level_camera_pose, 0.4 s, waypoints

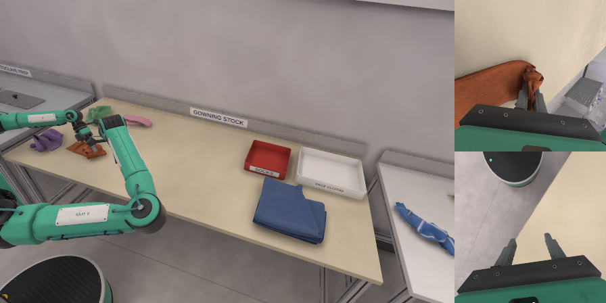R -381 703 741, 0 100 1, -41 -1 91, 61. L -668 859 1028, 50 76 -42, 56 -65 -51, 11. Base. Camera 901, 4 62 78, 100 -7 0
R405676435500600501459499591061 L333715507550576458556435449011 B500500500

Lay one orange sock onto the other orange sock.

L331717509567562459552421467008
